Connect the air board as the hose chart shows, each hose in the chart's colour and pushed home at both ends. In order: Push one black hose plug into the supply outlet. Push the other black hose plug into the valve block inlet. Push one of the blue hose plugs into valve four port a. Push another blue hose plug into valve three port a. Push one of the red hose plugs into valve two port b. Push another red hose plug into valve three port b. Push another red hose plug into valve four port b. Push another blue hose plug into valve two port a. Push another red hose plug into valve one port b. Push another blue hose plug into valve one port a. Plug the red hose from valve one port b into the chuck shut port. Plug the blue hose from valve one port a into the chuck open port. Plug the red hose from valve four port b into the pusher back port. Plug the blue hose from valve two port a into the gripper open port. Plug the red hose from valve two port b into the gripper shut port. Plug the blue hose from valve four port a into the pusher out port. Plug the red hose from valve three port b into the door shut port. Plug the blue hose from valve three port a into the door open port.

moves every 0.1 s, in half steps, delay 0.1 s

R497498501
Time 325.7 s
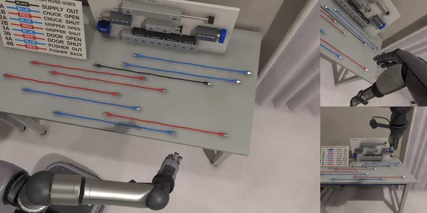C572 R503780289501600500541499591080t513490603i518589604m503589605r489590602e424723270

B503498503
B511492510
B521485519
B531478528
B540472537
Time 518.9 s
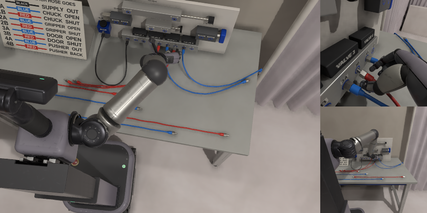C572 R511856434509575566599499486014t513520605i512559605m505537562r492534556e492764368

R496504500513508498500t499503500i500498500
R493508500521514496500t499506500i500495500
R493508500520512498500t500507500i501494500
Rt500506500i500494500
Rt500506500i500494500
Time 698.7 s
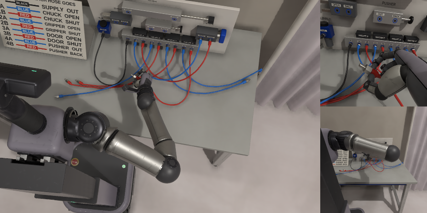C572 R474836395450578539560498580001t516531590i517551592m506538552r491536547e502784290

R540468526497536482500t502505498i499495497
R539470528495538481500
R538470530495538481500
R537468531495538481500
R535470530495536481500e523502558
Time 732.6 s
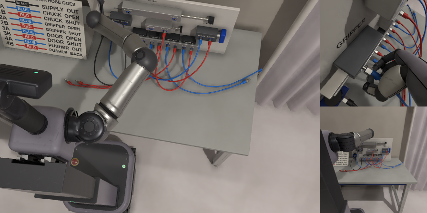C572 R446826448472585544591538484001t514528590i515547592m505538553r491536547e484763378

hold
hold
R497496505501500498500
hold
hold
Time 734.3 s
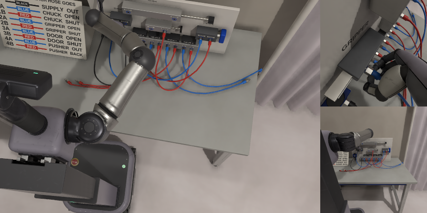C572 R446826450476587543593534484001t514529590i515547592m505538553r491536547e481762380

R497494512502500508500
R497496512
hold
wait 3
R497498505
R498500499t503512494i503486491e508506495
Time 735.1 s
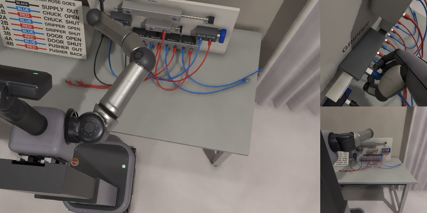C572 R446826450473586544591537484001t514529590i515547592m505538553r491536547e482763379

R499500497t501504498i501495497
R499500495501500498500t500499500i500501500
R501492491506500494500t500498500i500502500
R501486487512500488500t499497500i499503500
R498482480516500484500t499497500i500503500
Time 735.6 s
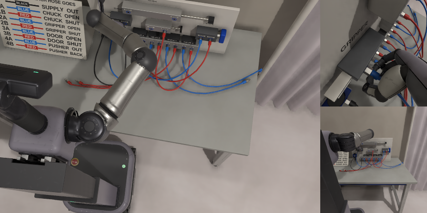C572 R447825449475585547592535485006t514525590i515550592m505538553r491536547e484763378

R495482476520502482500t499494500i499508499m500499504r500499504
R492486474523502481500t500496500i499506499m500500505
R491490476520502482500t501500500m500500505r500499504
R494494483514500488500m500500505r500499504
R496496491m500500504r500499504
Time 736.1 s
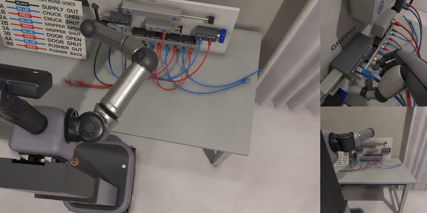C572 R446822445486580558596525488013t514522590i514557591m505537558r491535551e484761377

Rm500499504
hold
Rr500500501
R495496497t500499500
R487488487501496494500
R473478475503492490500t500498500i500501500
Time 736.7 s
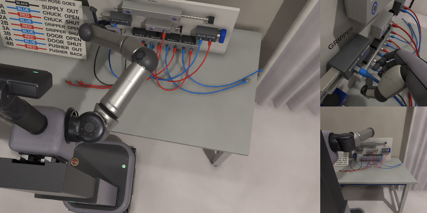C572 R446822444487579560596524489011t514523590i514557591m505536562r491534555e484760377

R456466460506486485500
R444462450510482483500
R436482448508478484500
R434512451504474486500
R433538456500470488500
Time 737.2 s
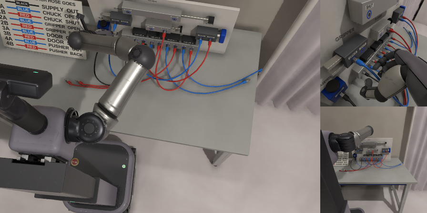C572 R436817435488577562599514502013t514521590i514558591m505536562r491534555e480756379

R434552458499468490500
R435558457499468490500
R436558455499470490500
R436558455499470490500
R435558457498468492500e454534526
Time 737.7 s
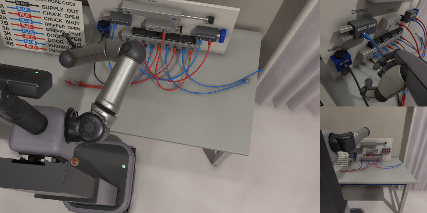C572 R422828426480579558597506525013t514521590i514558591m505536562r491534555e471761385

R431558459498468492500
R431560459498468492500
R434562458498470492500
R441564455498472492500
R446566454497474493500
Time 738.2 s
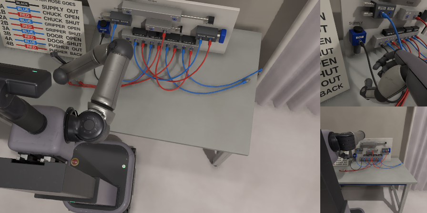C572 R407842417473581551588500547013t514521590i514558591m505536562r491534555e458769390

R449570453497476493500
R450570454498478496500
R449570456499478495500
R451570457499476495500
R453570458497476493500
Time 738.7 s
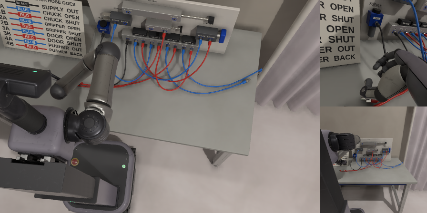C572 R396857407468583545578497562013t514521590i514558591m505536562r491534555e446780392

R460558465498480496500
R470544473497486498500
R481524484
hold
R499502497
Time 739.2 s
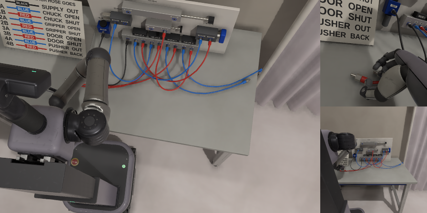C572 R389868401465585539570496571013t514521590i514558591m505536562r491534555e439787390

hold
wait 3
R500500500
hold
hold
R493514508502500501500
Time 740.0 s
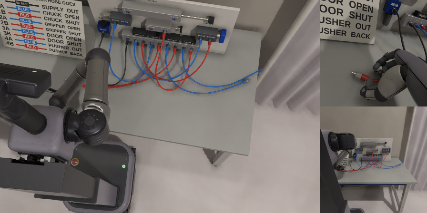C572 R389868401465585539570497571013t514521590i514558591m505536562r491534555e439787390

R485526514503500502500
R482534515
R486530508
R493522503
R497514501
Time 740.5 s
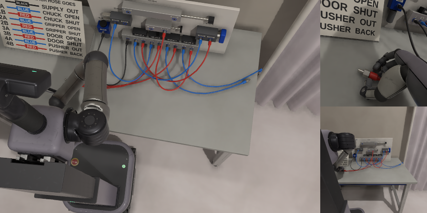C572 R386874403464584540571496571013t514521590i514558591m505536562r491534555e436791389

hold
Rr501500500
hold
Rt500504500i500495500
hold
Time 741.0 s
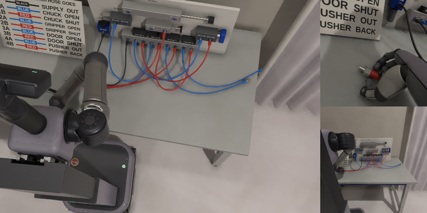C572 R386875403464584540570496571010t514523590i514555592m505536561r492534555e436791389

Rt500504500i500495500
Rt500503500i500495500
Ri500495500
Rt500502500i501495500
Rt500502500i500500499
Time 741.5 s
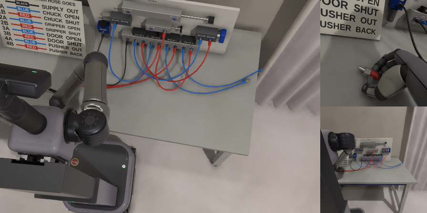C572 R386875403464584540570496571004t514526590i515550592m505536561r492534555e436791389

Rt500501499i500497498
Rt501506497i502491496m500500499r500500499
Rt502511494i503486493m500500497r500500497
R498504499t502513494i503485492
Rm500500497r500500498
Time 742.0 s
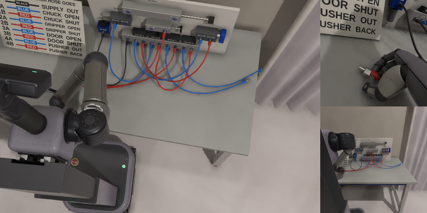C572 R386875403464584540570496571002t514527590i515547591m506536559r492534552e436791389

Rt502514493m500500497r500500498
Rr500500498
Rm500500497r500500498
hold
R498494499i503486492m500500498r500500498
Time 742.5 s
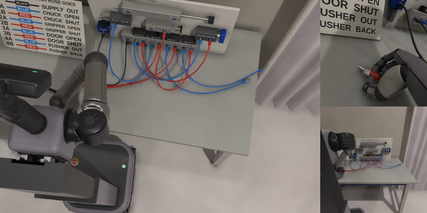C572 R386875403464584540570496571002t514527590i516547591m506536555r492534550e436791389

R499476497
R510458499501502503500
R533444499502506508500t502515493m500501499r500501498
R554440500502510513500
R566438499502512515500
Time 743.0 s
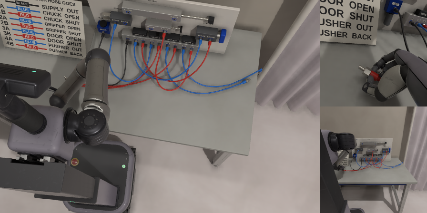C572 R391866403462583542572498569002t515527590i516547591m506537553r492535547e442785391

R568436499501514517500
R566434499503514518500
R566434502501516514500
R564438510499518513500
R564440517496522511500
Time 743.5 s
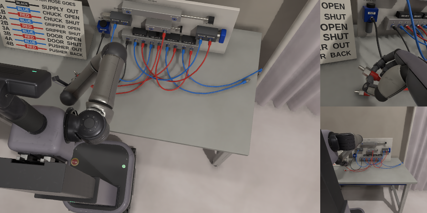C572 R406852404457577547579507560002t515527590i516547591m506537553r492535547e459773390

R564442522491526511500
R562440525491528511500
R561440527489528510500
R560438529490526508500e575454456
R560440529490526508500
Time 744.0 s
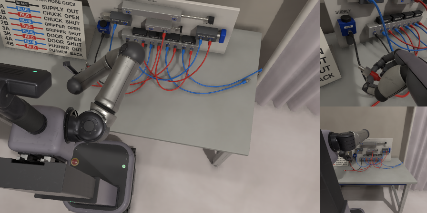C572 R421838410461577550589519541002t515527590i516547591m506537553r492535547e476762383

R561440527492528509500
R561440527492528509500
R560442529491528511500
R563446531488528512500
R567454535488530516500
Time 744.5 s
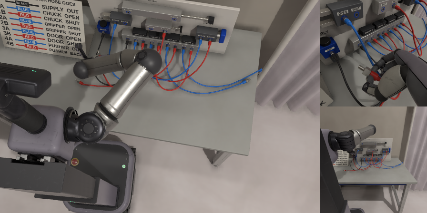C572 R434827416465578552594527522002t515527590i516547591m506537553r492535547e490754371

R571460538487530518500
R571466540488532521500
R571470540488532521500
R563486547484530519500e520510475
R546512555477524514500
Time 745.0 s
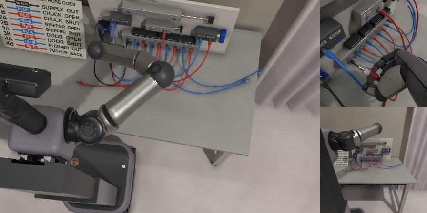C572 R450820425466578552591542496002t515527590i516547591m506537553r492535547e499753360

R528530559476516509500
R512528554
R505516538
hold
hold
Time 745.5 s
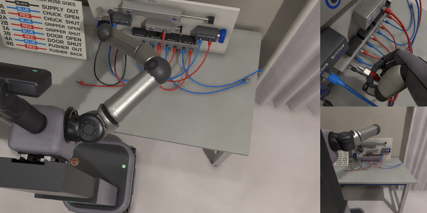C572 R454825435466582546588545485002t515527590i516547591m506537553r492535547e495754366

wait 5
R497498498
hold
hold
R499500506
R502500513503500499500
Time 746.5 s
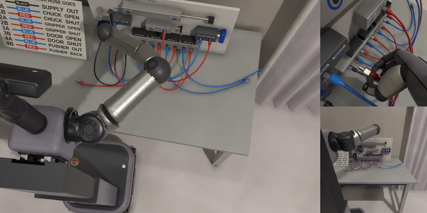C572 R454825435466582546588545485002t515527590i516547591m506537553r492535547e495754366

R502500520505502499500
R504500525507502500500
R503500530507502500500
R503502530507500500500
R502500524505500499500
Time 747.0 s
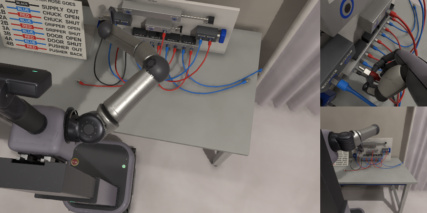C572 R455825441467580550588545486002t515527590i516547591m506537553r492535547e493755368

R500500519505500499500
hold
hold
hold
hold
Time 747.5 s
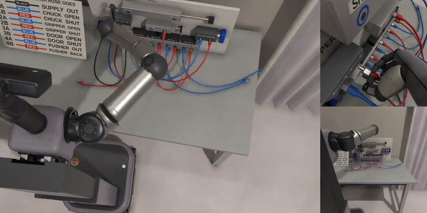C572 R456825443467579552588545487002t515527590i516547591m506537553r492535547e492755369

hold
R501496503
R502496508
hold
R499498506
R498498503
hold
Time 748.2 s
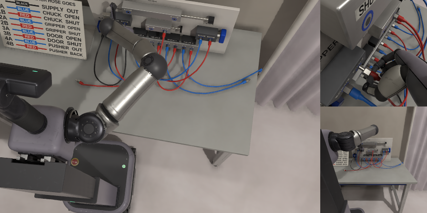C572 R456825445467579552588545487002t514528590i516547591m506537553r492535547e492755369

R499498502
R499500502
R500500504
R500498504
hold
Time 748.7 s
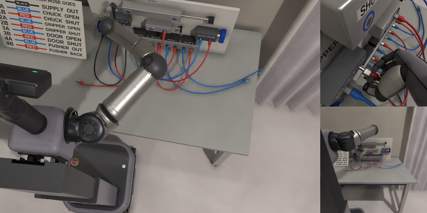C572 R456825445467579552588545487002t514528590i516547591m506537553r492535547e492755370

hold
hold
R498498499
R497496493
hold
R499498495
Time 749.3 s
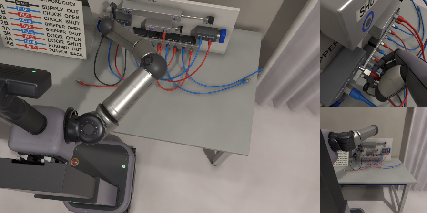C572 R456825445467579552588545487002t514528590i516547591m506537553r492535547e492755369

R498500496
R499502497
R498502499
hold
R497500501
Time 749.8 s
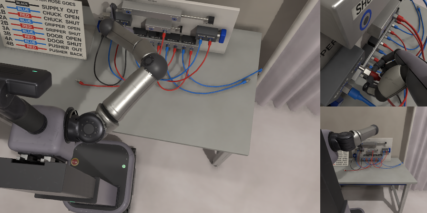C572 R456825444467579552588545487002t514528590i516547591m506537553r492535547e492755369

R498500503
R498498503
hold
R499496502
R498498503
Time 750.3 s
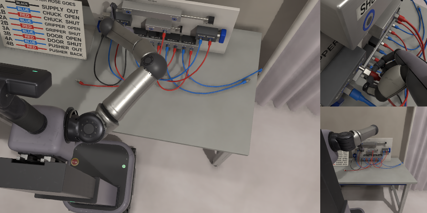C572 R456825445467579552588545487002t514528590i516547591m506537553r492535547e492755369

hold
hold
hold
R497496501501500503500t503516491i503486491m500501499r500501500
R496496502
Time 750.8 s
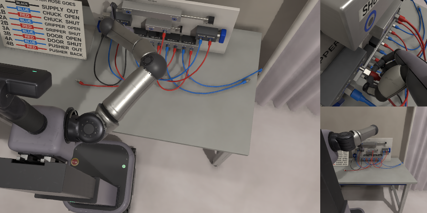C572 R456825445467579552588545487002t514528590i515547592m506537553r492535547e491755370

R497496505500500500500i503485490
R499498506499500495500
R499498506499500497500
R499498506502500501500
R499496506
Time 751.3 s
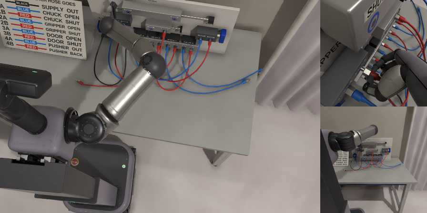C572 R456825446467579552588545487002t514528590i516547592m506538552r492536547e491755370

R497496505500500500500
R497496505
hold
R497496505
hold
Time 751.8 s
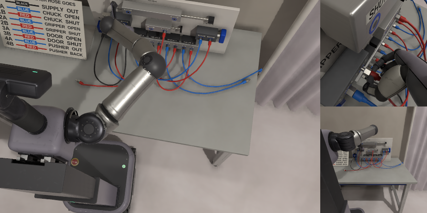C572 R456825446467579552588545487002t514528590i516547592m506538552r492536547e491755370

hold
R496498507t503517490i503484489
R498498508
R497498510
R498498511502500501500
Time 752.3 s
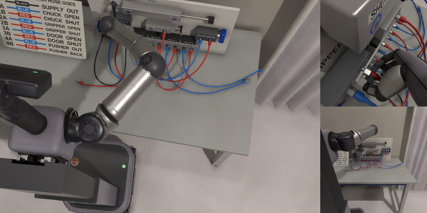C572 R456825447467579552588545487002t514528590i516547592m506538552r492536547e490755371

R497498512501500505500
R499496513504500509500
R499496513502500504500
R499496513501500494500
R498496515499500486500
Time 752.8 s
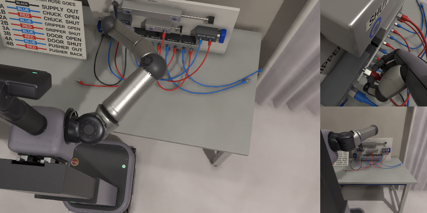C572 R456825447467578553588546487002t513528590i515548592m506538552r492536547e491756370

R497494517498500485500
R499494518499500495500
R498496515500498504500
R499496513
hold
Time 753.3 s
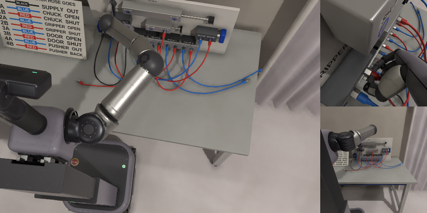C572 R457825448468580552589544486002t513528590i515548592m506538552r492536547e489755372

R499496513502500501500
hold
Rt505517491
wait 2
R499498506
R500500500t504513494i503487492
